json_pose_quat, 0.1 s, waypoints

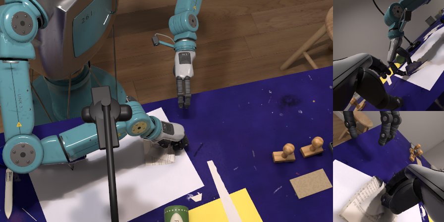R 500 -158 764, 1 -2 -100, 81 59 0, 8, tips 16 39 120, 20 61 123, 4 65 123. L 466 -30 812, 32 -48 -82, -46 68 -58, 59, tips 15 -10 124, 21 -84 125, 4 -84 125. Camera 720 -727 2065, -19 45 -88, 87 50 7
{"right": {"position": [0.500, -0.158, 0.764], "rotation": [0.011, 0.451, 0.892, -0.008], "gripper": 0.008, "thumb": [0.016, 0.039, 0.120], "index": [0.020, 0.061, 0.123], "middle": [0.004, 0.065, 0.123]}, "left": {"position": [0.466, -0.030, 0.812], "rotation": [0.088, -0.279, 0.912, -0.289], "gripper": 0.059, "thumb": [0.015, -0.010, 0.124], "index": [0.021, -0.084, 0.125], "middle": [0.004, -0.084, 0.125]}}

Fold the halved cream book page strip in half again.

{"right": {"position": [0.500, -0.159, 0.763], "rotation": [0.010, 0.451, 0.892, -0.009], "gripper": 0.013, "thumb": [0.015, 0.033, 0.124], "index": [0.021, 0.060, 0.124], "middle": [0.004, 0.063, 0.124]}, "left": {"position": [0.465, -0.031, 0.812], "rotation": [0.090, -0.278, 0.912, -0.287], "gripper": 0.060}}
